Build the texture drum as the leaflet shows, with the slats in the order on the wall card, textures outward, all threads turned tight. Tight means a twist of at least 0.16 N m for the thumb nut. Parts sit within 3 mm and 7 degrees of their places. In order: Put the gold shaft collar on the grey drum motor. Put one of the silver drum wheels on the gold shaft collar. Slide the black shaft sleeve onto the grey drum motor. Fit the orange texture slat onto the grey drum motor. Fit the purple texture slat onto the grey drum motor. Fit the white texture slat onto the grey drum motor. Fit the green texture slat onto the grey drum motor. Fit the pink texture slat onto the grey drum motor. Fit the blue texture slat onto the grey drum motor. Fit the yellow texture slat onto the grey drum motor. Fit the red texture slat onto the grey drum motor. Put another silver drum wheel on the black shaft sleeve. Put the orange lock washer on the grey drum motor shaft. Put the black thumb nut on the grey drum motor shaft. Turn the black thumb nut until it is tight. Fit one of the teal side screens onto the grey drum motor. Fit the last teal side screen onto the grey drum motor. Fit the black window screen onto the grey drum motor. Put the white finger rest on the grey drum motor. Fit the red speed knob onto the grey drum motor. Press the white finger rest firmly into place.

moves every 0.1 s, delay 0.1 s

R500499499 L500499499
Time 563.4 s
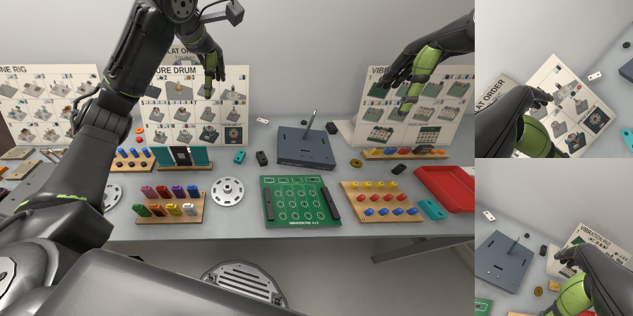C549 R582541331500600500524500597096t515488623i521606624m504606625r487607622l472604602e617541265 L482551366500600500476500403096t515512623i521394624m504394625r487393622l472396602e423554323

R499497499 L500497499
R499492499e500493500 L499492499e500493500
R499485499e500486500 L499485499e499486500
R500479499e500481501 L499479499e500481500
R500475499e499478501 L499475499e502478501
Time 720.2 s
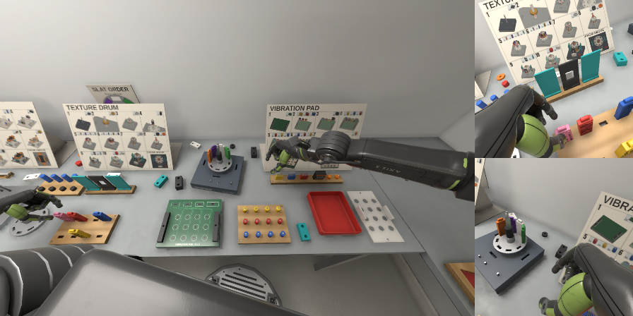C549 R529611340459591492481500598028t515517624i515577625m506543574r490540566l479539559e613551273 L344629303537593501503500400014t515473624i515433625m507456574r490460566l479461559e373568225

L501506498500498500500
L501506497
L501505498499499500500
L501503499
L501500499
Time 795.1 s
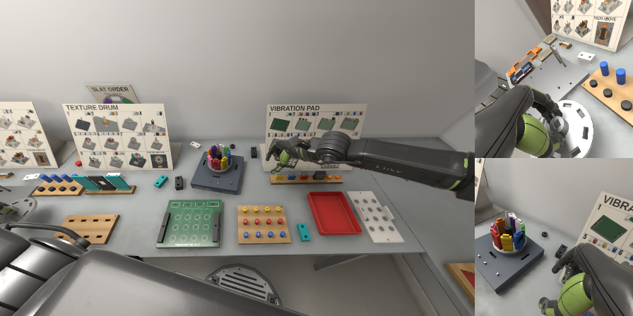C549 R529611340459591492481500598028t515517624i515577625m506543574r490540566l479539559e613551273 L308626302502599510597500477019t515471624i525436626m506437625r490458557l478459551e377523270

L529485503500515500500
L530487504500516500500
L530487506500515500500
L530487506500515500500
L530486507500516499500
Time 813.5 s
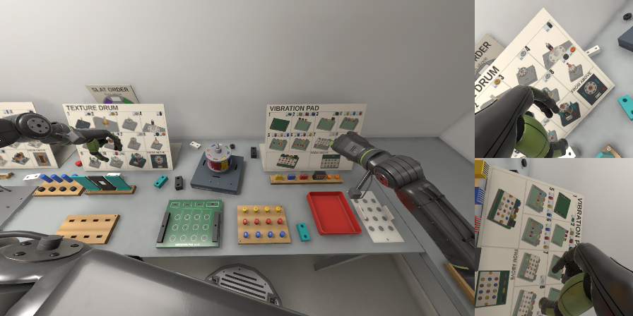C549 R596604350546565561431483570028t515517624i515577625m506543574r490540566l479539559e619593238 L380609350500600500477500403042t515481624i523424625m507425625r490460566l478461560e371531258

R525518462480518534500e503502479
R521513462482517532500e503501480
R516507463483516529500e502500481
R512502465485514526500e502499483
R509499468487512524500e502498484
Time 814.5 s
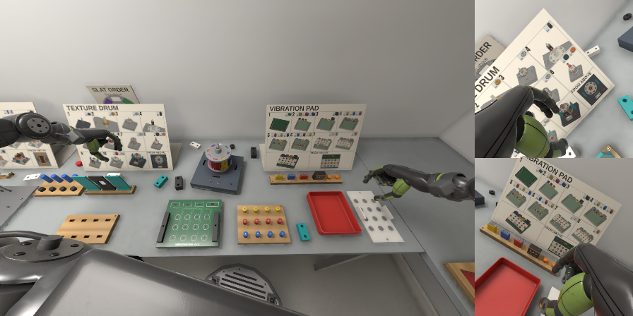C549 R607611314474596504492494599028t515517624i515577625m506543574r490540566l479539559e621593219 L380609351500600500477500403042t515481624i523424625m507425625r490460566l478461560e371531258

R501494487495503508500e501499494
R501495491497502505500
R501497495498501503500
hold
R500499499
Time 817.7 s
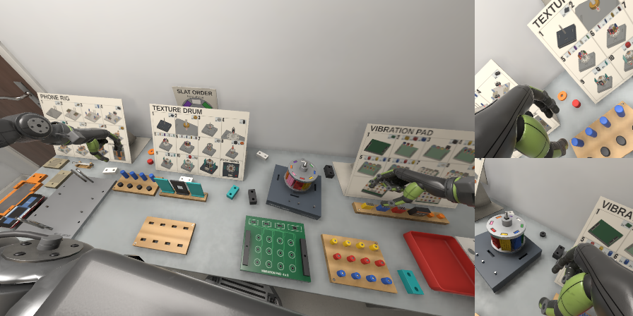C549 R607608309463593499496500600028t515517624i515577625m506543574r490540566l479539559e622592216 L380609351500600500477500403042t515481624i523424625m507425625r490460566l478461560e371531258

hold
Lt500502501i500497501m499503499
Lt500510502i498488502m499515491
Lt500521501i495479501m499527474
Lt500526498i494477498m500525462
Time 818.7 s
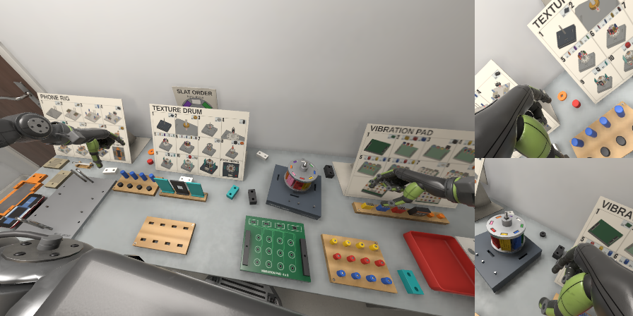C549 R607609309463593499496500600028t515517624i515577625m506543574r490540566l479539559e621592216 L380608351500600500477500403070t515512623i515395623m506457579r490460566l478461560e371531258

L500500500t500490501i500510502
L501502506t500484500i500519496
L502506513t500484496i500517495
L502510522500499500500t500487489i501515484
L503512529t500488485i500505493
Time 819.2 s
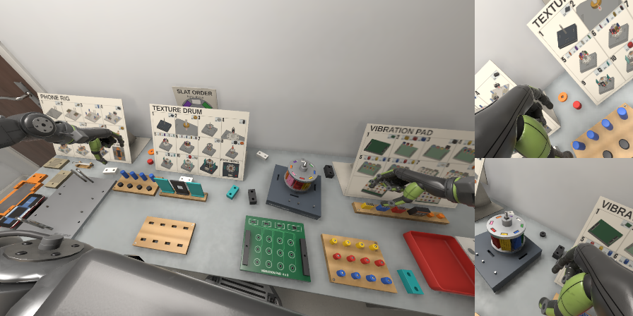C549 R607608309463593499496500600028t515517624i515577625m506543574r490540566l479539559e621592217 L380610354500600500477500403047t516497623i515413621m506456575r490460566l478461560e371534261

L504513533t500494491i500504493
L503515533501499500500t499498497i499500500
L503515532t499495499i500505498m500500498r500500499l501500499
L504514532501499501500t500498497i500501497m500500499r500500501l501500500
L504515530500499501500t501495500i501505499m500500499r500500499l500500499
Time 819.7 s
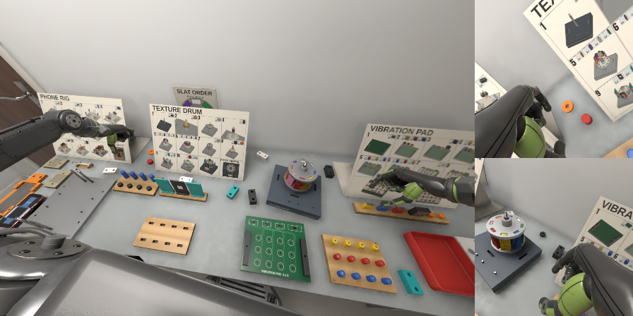C549 R607609309463593499496500600028t515517624i515577625m506543574r490540566l479539559e621592216 L381618371501600500479500402032t515485610i515421611m506456574r490460566l479461559e372557274

L504516528500499500500t501489497i502511496m500500497r500500497l500500498
L504515523501499500500t500502499i500499499m500500501r500500501l500500501
L504515518501499501500r500500502l500500501
L503515514501499501500r500500502
L503516513501498501500
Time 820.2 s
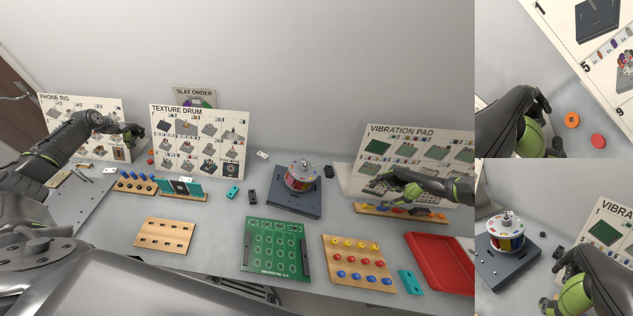C549 R607609309463593499496500600028t515517624i515577625m506543574r490540566l479539559e621592216 L383627385501600499481500402027t516482607i516424608m506457574r490460566l479461559e382574287

L503517511
L503518510500499500500
L502517509500499500500
L503514507
L502507503501499500500
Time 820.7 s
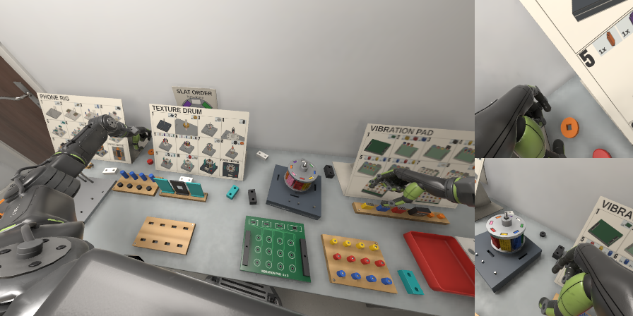C549 R607609309463593499496500600028t515517624i515577625m506543574r490540566l479539559e621592216 L385638392500600499483499401030t515485607i516422608m506456574r490460566l479461559e390580295

hold
hold
hold
hold
L500506499500500501500
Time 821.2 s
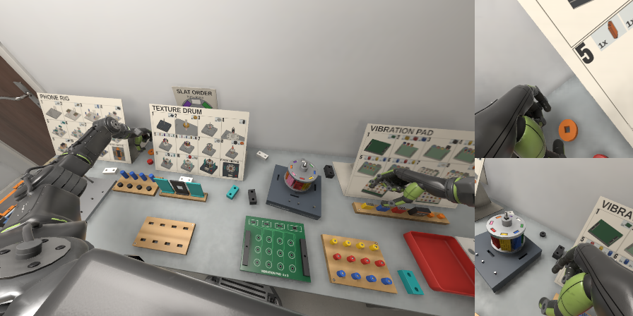C549 R607608309463593499496500600028t515517624i515577625m506543574r490540566l479539559e621592216 L385640393501600500484500401030t515485607i516422608m506456574r490460566l479461559e391581296

L500512499
L500515499
L499514499
L500513499
L500511499
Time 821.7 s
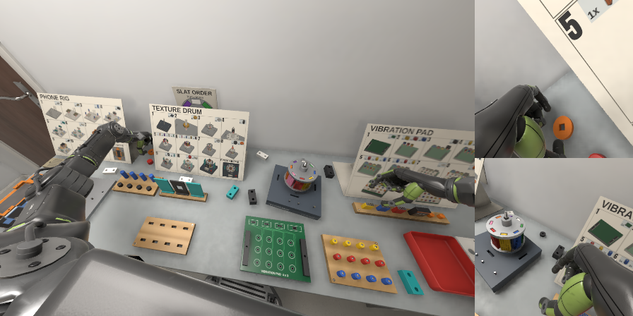C549 R607609309463593499496500600028t515517624i515577625m506543574r490540566l479539559e621592216 L385646393500600500484500401030t515485607i516422608m506456574r490460566l479461559e394583297

L500509499
L500507499
L500505499
L500504499
L500502499
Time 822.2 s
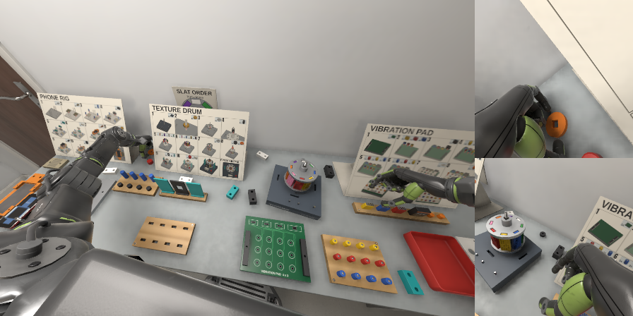C549 R607609309463593499496500600028t515517624i515577625m506543574r490540566l479539559e621592216 L384652393500600500484500401030t515485607i516422608m506456574r490460566l479461559e397585299

L500500499
hold
hold
L501499499
hold
hold
L500499499
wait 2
Lt501495499i501504500
hold
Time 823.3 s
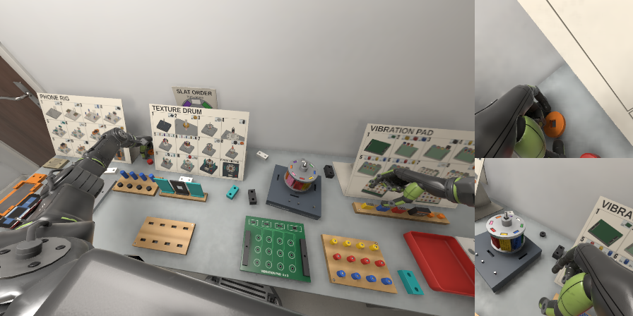C549 R607609309463593499496500600028t515517624i515577625m506543574r490540566l479539559e621592216 L385653393500600500484500401030t515485607i516422608m506456574r490460566l479461559e397586299

Li501505499
Lt501496500i501505500
Li500505500
Lt500501500i500501500
Lt500499499i500502498m500500498r500500498l500500499
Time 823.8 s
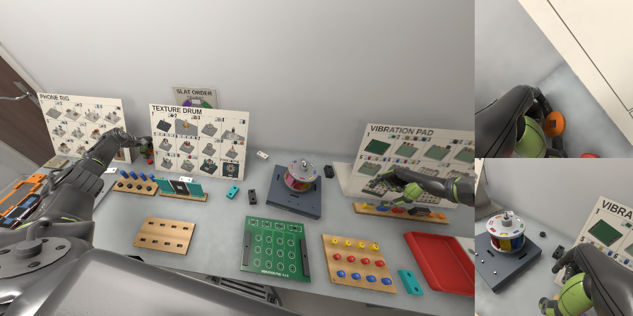C549 R607609309463593499496500600028t515517624i515577625m506543574r490540566l479539559e621592216 L385653393500600500484500401022t517479607i517428608m506456574r490460566l479461559e397586299

L500497499t500497499i501503498m500500497r500500497l501500497
L500493499t500496499i500504499m500500497r500500497
L500491499t500496499m500500497r500500497l501500497
L500490499i500504499m500500497r500500497
L500490499m500500497r500500497l500500498
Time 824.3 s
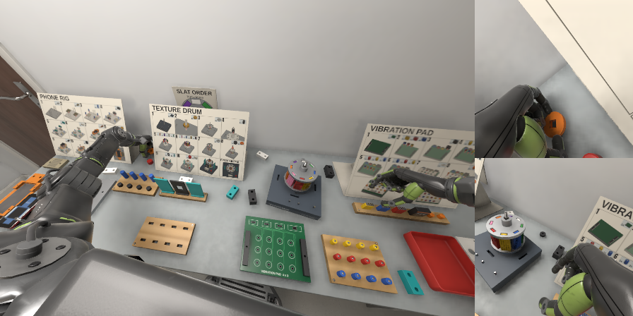C549 R607609309463593499496500600028t515517624i515577625m506543574r490540566l479539559e621592216 L385651393500600500484500401022t517479606i517429607m506456571r490460563l479461556e396585298

L500489498i501505499m500500497r500500497l500500498
L501492498
L501496498m500500497r500499498l500499498
hold
hold
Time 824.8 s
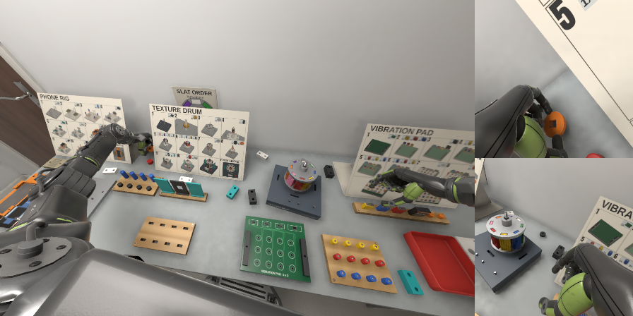C549 R607609309463593499496500600028t515517624i515577625m506543574r490540566l479539559e621592216 L385647393500600500484500401021t517479606i517429608m506456566r491460559l479460553e394584297

Lm500499499r499499499l500499499
L500498499e498494502
Le497491502
hold
Le498493502
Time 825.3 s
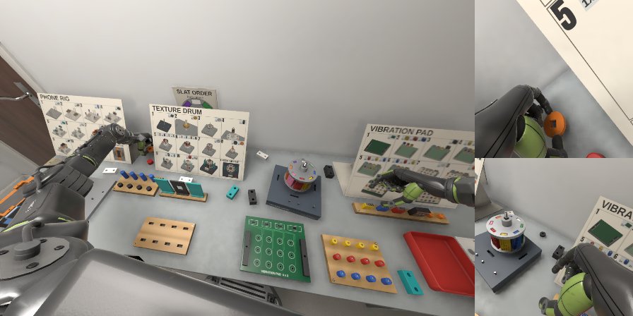C549 R607609309463593499496500600028t515517624i515577625m506543574r490540566l479539559e621592216 L385647393500600500484500401022t517479607i517429608m506455564r490458557l478459552e393582297

L500498499
L499491499e495491500
L501486499e493490498
L501482498
L501482497
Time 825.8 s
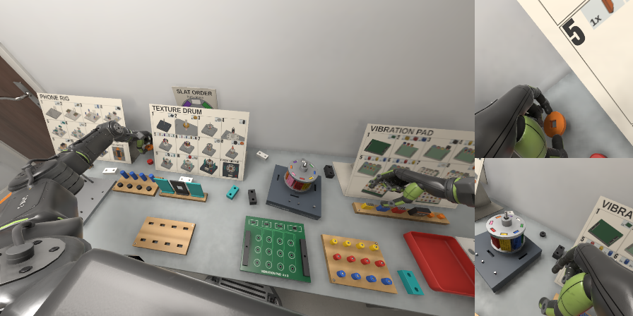C549 R607609309463593499496500600028t515517624i515577625m506543574r490540566l479539559e621592216 L385643393500600500484500401022t517479606i517429608m506455564r490458557l478459552e391577297

L500482494
L499483491500501500500
L498484486
L499484482500501500500
L498482475500502499500
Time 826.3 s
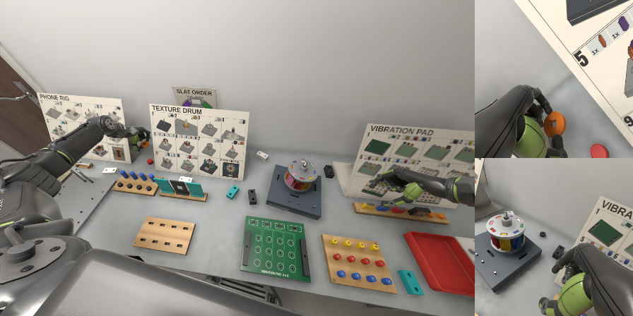C549 R607608309463593499496500600028t515517624i515577625m506543574r490540566l479539559e621592216 L384635388499600500483500401022t517479606i517429608m506455564r490458557l478459552e385572292

L497479469500503499500
L496478466
L496479466500502500500
L496478467500503499500
L498478467499504499500
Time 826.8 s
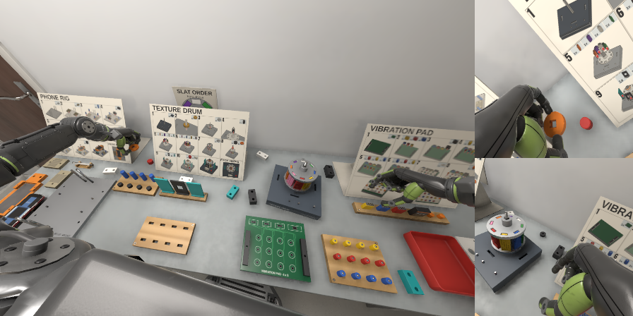C549 R607608309463593499496500600028t515517624i515577625m506543574r490540566l479539559e621592216 L383624372499600501479501402022t517479606i517429608m506455564r490458557l478459552e374560277

L504479467499504500500
L510480467500505500500
L519482469500506499500
L526485472499507499500
L533490477499507500500
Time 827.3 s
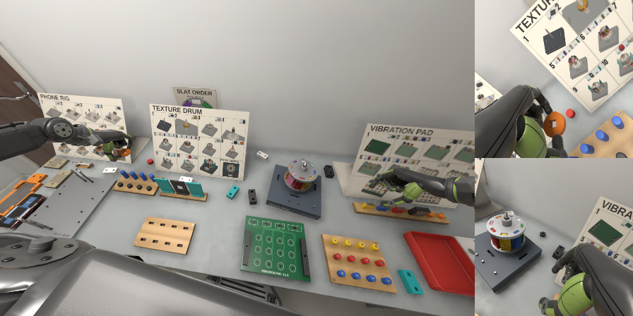C549 R607608309463593499496500600028t515517624i515577625m506543574r490540566l479539559e621592216 L388614355500600501470500405022t517479606i517429608m506455564r490458557l478459552e370542263

L538493482500507500500
L540494485500508499500
L541494487499508499500
L542494488499508500500e499505503
L543495489500508500500e499509505
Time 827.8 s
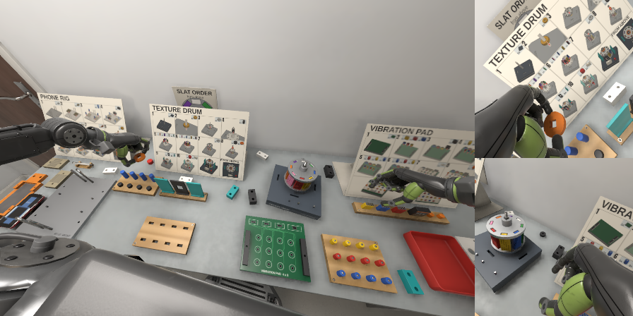C549 R607609309463593499496500600028t515517624i515577625m506543574r490540566l479539559e621592216 L409611346500600500457500410022t517479606i517429608m506455564r490458557l478459552e370536260

L543495489500508499500
L543496489500507499500
L542495489500507500500
L543495488500508500500
L543495488500508500500
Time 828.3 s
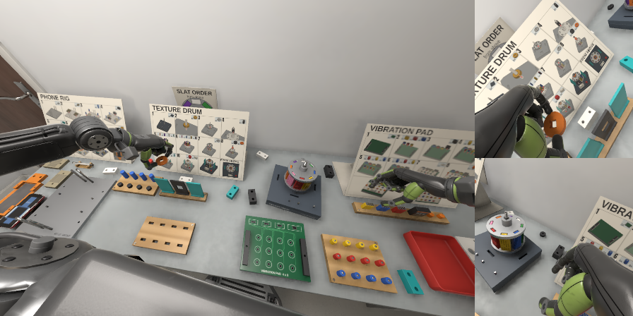C549 R607608309463593499496500600028t515517624i515577625m506543574r490540566l479539559e621592216 L433608340500600500444500417022t517479606i517429608m506455564r490458557l478459552e370542264

L543496488500508500500
L543496488500508499500
L542496488500508499500
L542497489500508500500
L543497490500508500500
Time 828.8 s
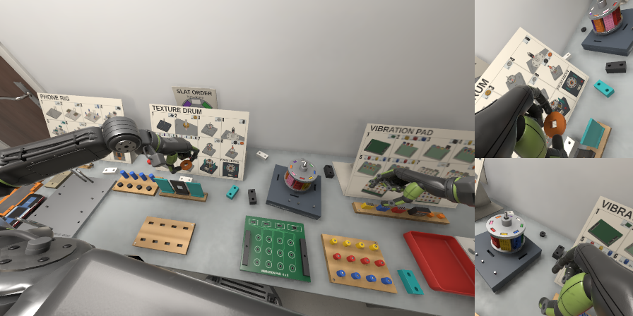C549 R607608309463593499496500600028t515517624i515577625m506543574r490540566l479539559e621592216 L456607334500600500432500426022t517479606i517429608m506455564r490458557l478459552e373558276

L543497492500509500500e526533535
L543497495500509500500e531528536
L544497497500510500500
L543497498500510500500
L542498500500510500500
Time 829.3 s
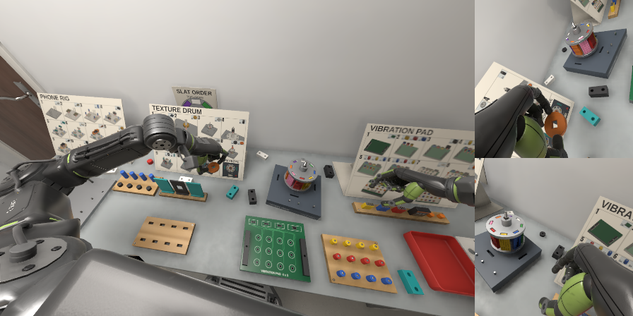C549 R607608309463593499496500600028t515517624i515577625m506543574r490540566l479539559e621592216 L480605331500600500420500439021t517479607i517429608m506455564r490458557l478459552e388576295

L541498502500510500500
L543497503500511500500
L543497504500511499500
L543498504500511499500
L543499504501511500500
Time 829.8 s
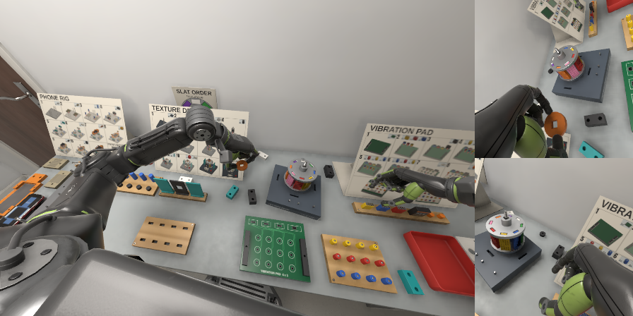C549 R607609309463593499496500600028t515517624i515577625m506543574r490540566l479539559e621592216 L504605333500600499410499457021t517479607i517429608m506455564r490458557l478459552e410583310

L543499503501511500500
L543498503500511499500
L543498503500511499500
L543498503501511500500
L543498503501511500500
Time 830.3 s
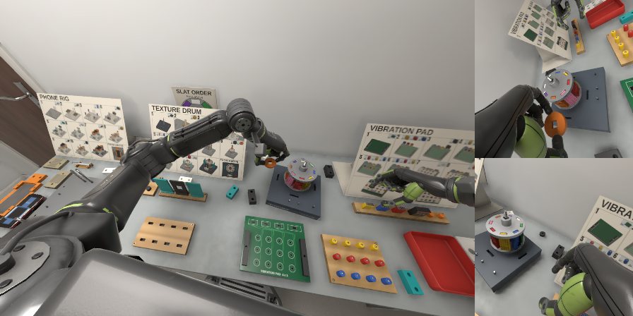C549 R607609309463593499496500600028t515517624i515577625m506543574r490540566l479539559e621592216 L528605336499600499403499477021t517479607i517429608m506455564r490458557l478459552e433583319

L542498504500511499500
L539498504500510499500e538485504
L536499503501509499500e535484503
L527498503501507499500
L518499501500505499500
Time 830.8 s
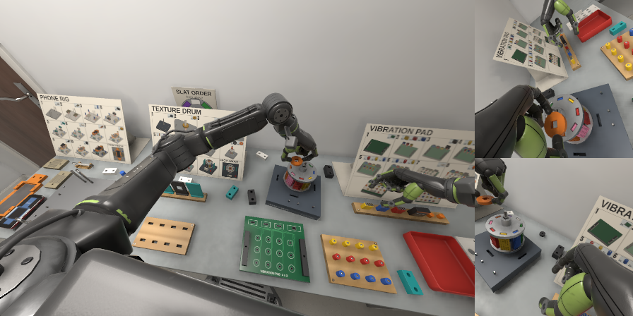C549 R607609309463593499496500600028t515517624i515577625m506543574r490540566l479539559e620592216 L550605338498600499400498496021t517479607i517429608m506455564r490458557l478459552e455577321

L512498501500503499500
L509501501
L508503502501501500500
L508504502
L508505502
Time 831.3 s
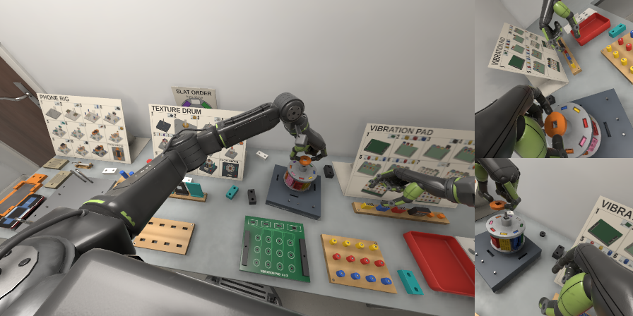C549 R607609309463593499496500600028t515517624i515577625m506543574r490540566l479539559e620592216 L557606339498600500400498501021t517479607i517429608m506455564r490458557l478459552e464576321

L507505502
L503503500
L500500499
hold
hold
hold
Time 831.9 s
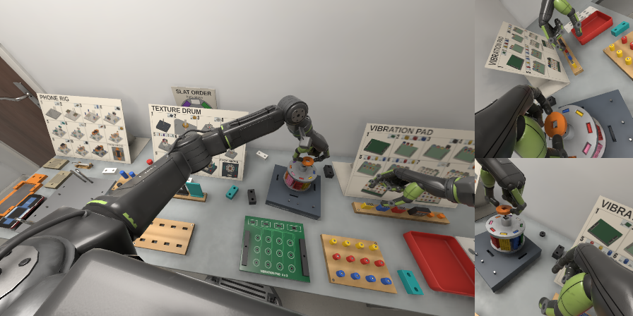C549 R606609309463593499496500600028t515517624i515577625m506543574r490540566l479539559e620592216 L560608340499600500400499501021t517479607i517429608m506455564r490458557l478459552e467576320

hold
L498499500
hold
Lt499497499r500499500
L498499499
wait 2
L499498499499500501500
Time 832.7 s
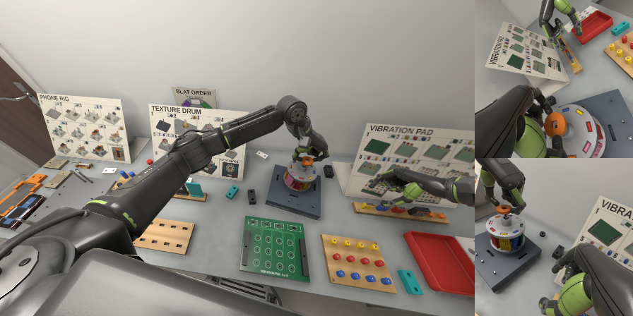C549 R606609309462593499496500600028t515517624i515577625m506543574r490540566l479539559e620592216 L560608340499600500400499501021t516479607i517429608m506455564r490458557l478459552e467576320

L499499500499499503500
L499499500500499504500
L498499501500499504500
L498498501499499503500
L499499500499499503500
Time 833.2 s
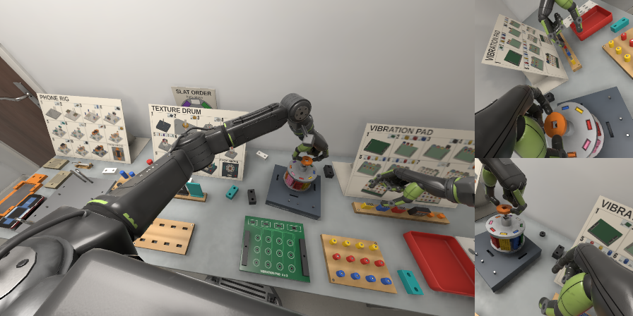C549 R606609309462593499496500600028t515517624i515577625m506543574r490540566l479539559e620592216 L559608341493600499400493500021t516479607i517429608m506455564r490458557l478459552e469574320

L499501500
L498502500500500501500
L498504499
L499505499
L499505499
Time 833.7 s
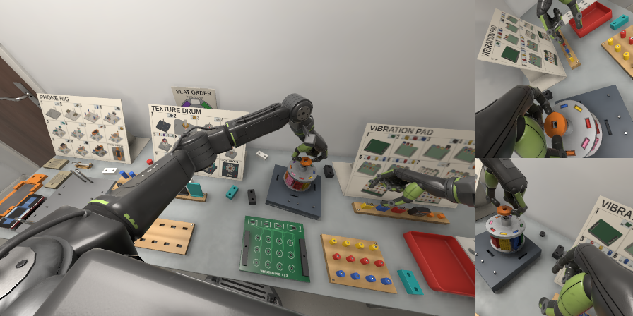C549 R606609309463593499496500600028t515517624i515577625m506543574r490540566l479539559e620592216 L559610341490599498401490499021t516479607i517429608m506455564r490458557l478459552e470573319

L499505498
L499504498
L498504499
L498503500
L498502500
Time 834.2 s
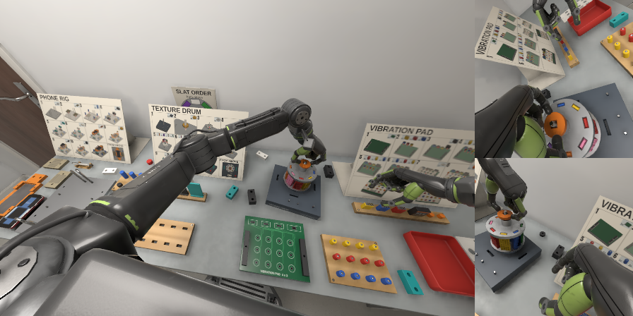C549 R606609309462593499496500600028t515517624i515577625m506543574r490540566l479539559e620592216 L559613341490599498401490499021t516479607i517429608m506455564r490458557l478459552e470575319

L499502499
L499502499
hold
hold
L498499499
hold
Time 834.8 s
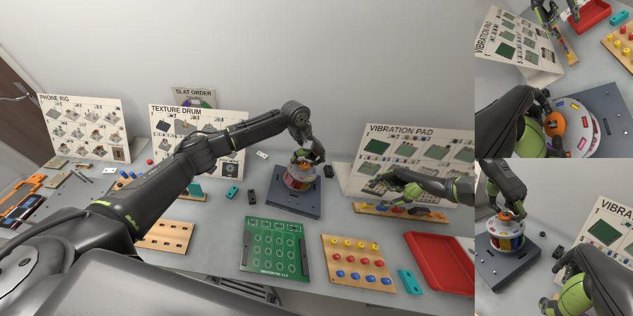C549 R606609309462593499496500600028t515517624i515577625m506543574r490540566l479539559e620592216 L559614341490599498401490499021t516479607i517429608m506455564r490458557l478459552e470576319

hold
hold
L499500499
L499501500
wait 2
Lt500498499i500503499
Lt500499500i500501500
Lt500501500i500499500
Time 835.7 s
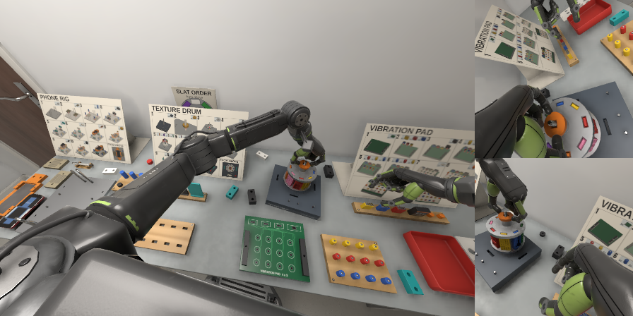C549 R607609309463593499496500600028t515517624i515577625m506543574r490540566l479539559e620592216 L559614341490599498401490499021t516479607i517429608m506455564r490458557l478459552e471576319

Lt499504500i500497500
Lt499506501i500495500
Lt499505501i499493500m500501504r500502503l500502502
Lt500502501i499496500m500500506r500503504l500502505
Lm500500506r500503504
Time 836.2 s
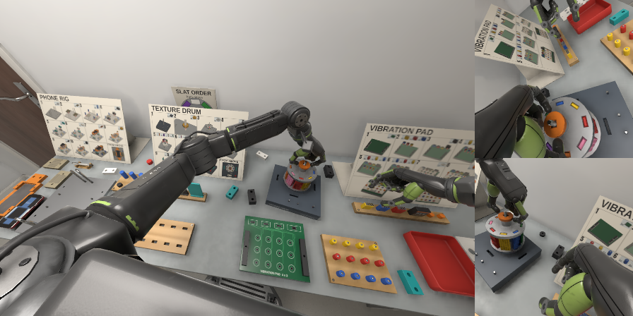C549 R606609309462593499496500600028t515517624i515577625m506543574r490540566l479539559e620592216 L559615341490599498401490499029t515484607i517423608m506456565r490458558l478459552e470576318

Lt501500500m500500505r500500505
Lm500501504l501500502
Lr500499503
Ll500500502
Lm500500501r500500501l500500502
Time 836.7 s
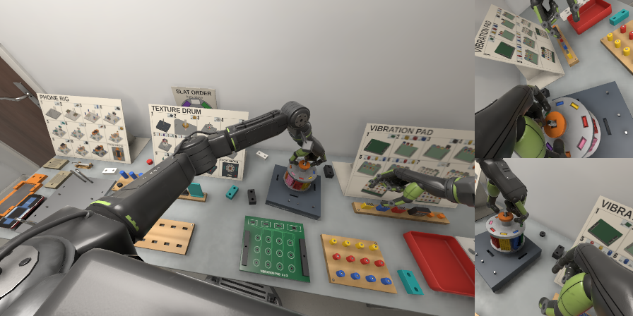C549 R606609309462593499496500600028t515517624i515577625m506543574r490540566l479539559e620592216 L559615341490599498401490499030t516484608i516422608m506457574r490460565l479461559e470576318

hold
Rt500497501i501504501m500500504
Rt500488501i501514501m499504521
Rt500479501i504519501m498527543
Rt500476498i504522498m499552544
Rt500483497i506514497m501552526
Ri505508498m502537507
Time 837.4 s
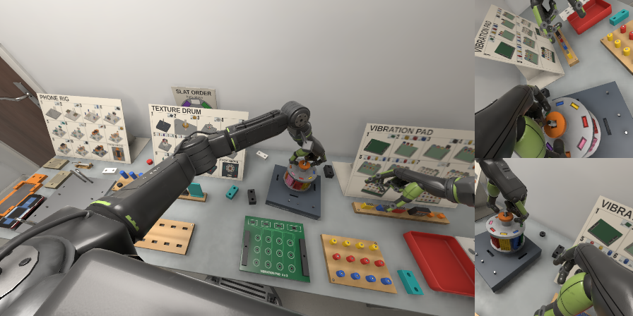C549 R606609309463593499496500600071t515496625i518598626m504568618r490540566l479539559e620592216 L559615341490599498401490499030t516484608i516422608m506457574r490460566l479461560e470576318

Rm502517500
hold
hold
R496499507500500499500t500514502i500492501m500491500 L498493499500500499500
R492499516500500497500t500518502i500488501m500488500 L498486499499500497500
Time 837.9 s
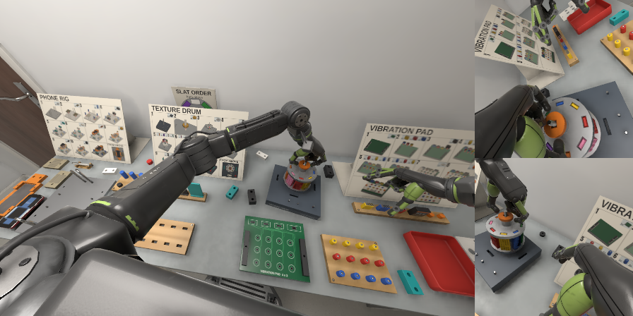C549 R606609309462593499496500600096t515488623i523606624m507606625r490540566l479539559e620592216 L559615341490599498401490499030t516484608i516422608m506457574r490460566l479461560e470576318

R489499525500499495500i500487500m500488500 L498483500499500496500
R487499531501499494500t500511500i501489500m500488500 L497484500499500496500
R485499534501499494500t500512500i501488500m500488500 L496484500499499496500
R485499535501499494500t500511500i500488500m500488500 L495484499498499497500
R485499535501499494500t500504500i500490500m500490500 L493484499498498497500
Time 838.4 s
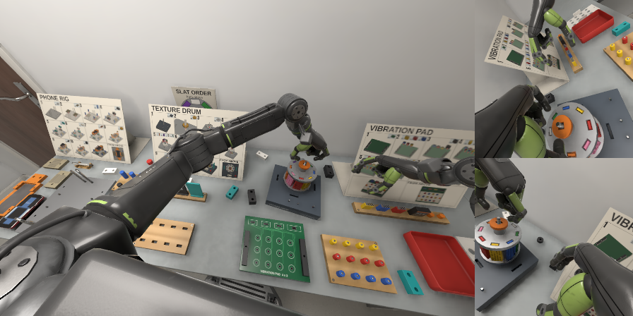C549 R601609323470595498495500600061t515510625i524586626m507587625r490540566l479539559e619593231 L559607341496600496400496499030t516484608i516422608m506457574r490460566l479461560e468575320

R485499535501499494500t500502500i500495500m500495500 L490486499497497497500
R484500535501499494500i500499500m500499500 L485491500496495498500
R483501535501499493500t500510498i499496499m500496499r500500499l500501499 L480496501495492499500
R483503534501500493500t500503500i500498500m500498500r500501500l500501500 L475499502495490500500
R484505533501500494500t501511498i500493499m500493499r500500498l500500499 L472499502494489499500
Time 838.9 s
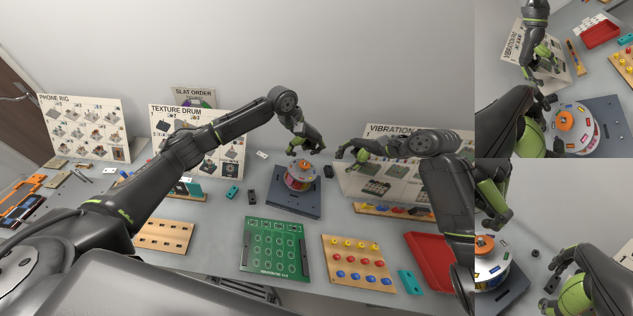C549 R594610343481598498492500600044t515518624i524576625m506577625r490540566l479539559e612593251 L553602341501599490400500490030t516484608i516422608m506457574r490460566l479461560e461576321

R484506531501500495500t500496500i500502500m500501500r500500501l500500501 L472498502494489499500e473505501
R484506529501500494500 L472499503494489499500e473504500
R484507526501500494500r500500501l500500501 L471500503494489498500e472507499
R484510524501500495500 L470502502494489498500
R485513524501500495500 L470503502494489498500
